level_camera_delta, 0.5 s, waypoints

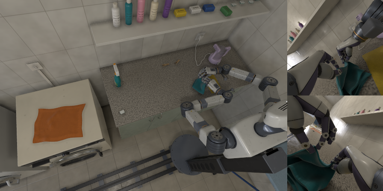R 630 1129 740, -56 82 -10, -83 -56 6, 0, tips 15 39 125, 22 52 126, 4 52 126, -12 47 122, -28 49 109. L 651 1089 653, -28 83 48, 42 56 -72, 22, tips 25 -35 126, 21 -51 123, 4 -93 126, -12 -94 122, -28 -95 107. Base. Camera 1196, 9 90 42, 100 -10 0

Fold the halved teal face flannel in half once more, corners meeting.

R499506506500500500500t504536482i497479491m501490495r500500500l500500500 L495501505500500500485t500497499i500504499m500500500r500500500l500500500
